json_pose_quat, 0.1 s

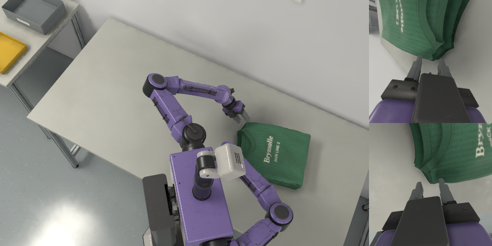R 277 206 908, 31 7 -95, 87 -43 25, 43. L 376 425 906, 52 -35 -78, -70 35 -62, 43. Base. Camera -94 -371 2582, 9 44 -89, 98 -20 1
{"right": {"position": [0.277, 0.206, 0.908], "rotation": [0.054, 0.832, 0.532, 0.150], "gripper": 0.043}, "left": {"position": [0.376, 0.425, 0.906], "rotation": [0.139, -0.486, 0.809, -0.301], "gripper": 0.043}, "base": [0.000, 0.000, 0.000]}

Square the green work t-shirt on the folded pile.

{"right": {"position": [0.276, 0.206, 0.929], "rotation": [0.042, 0.834, 0.533, 0.135], "gripper": 0.048}, "left": {"position": [0.375, 0.427, 0.928], "rotation": [0.124, -0.492, 0.815, -0.279], "gripper": 0.049}}
